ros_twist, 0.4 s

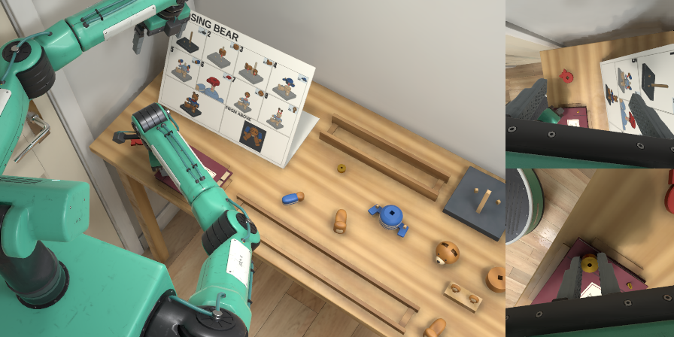R 580 159 32, 0 0 -100, 85 53 0, 21. L 779 230 288, -6 33 -94, 85 -48 -23, 110. Base. Camera -145 -461 1522, 46 23 -86, 38 -92 -4

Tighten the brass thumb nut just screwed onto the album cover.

right_twist: {linear: {x: 0.002, y: 0.000, z: -0.003}, angular: {x: -0.01, y: 0.00, z: -1.39}}
right_gripper: {position: 0.016}
left_twist: {linear: {x: 0.000, y: 0.000, z: 0.000}, angular: {x: 0.00, y: 0.00, z: 0.00}}
left_gripper: {position: 0.110}
cmd_vel: {linear: {x: 0.000, y: 0.000}, angular: {z: 0.000}}
